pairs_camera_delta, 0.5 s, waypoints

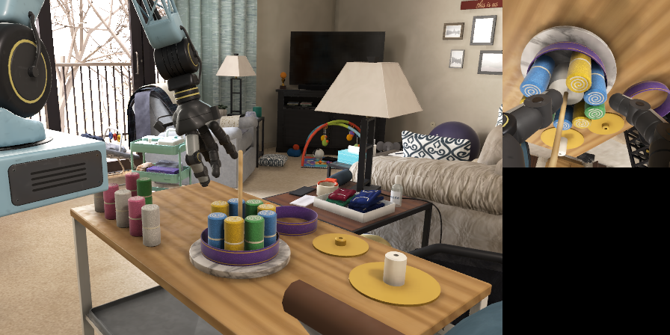R -101 12 1117, 26 95 17, 25 -23 94, 54, tips 0 -40 176, 30 119 162, 0 38 178, -30 124 157. Camera 473, 1 -97 -24

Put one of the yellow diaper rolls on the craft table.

position x=+18 y=+27 z=-10 rotation rx=+0.1 ry=-0.1 rz=+0.0 grip=-1 thumb thumb_x=+0 thumb_y=+0 thumb_z=+0 index index_x=+0 index_y=+6 index_z=-6 middle middle_x=+0 middle_y=+0 middle_z=+0 ring ring_x=+0 ring_y=+0 ring_z=+0
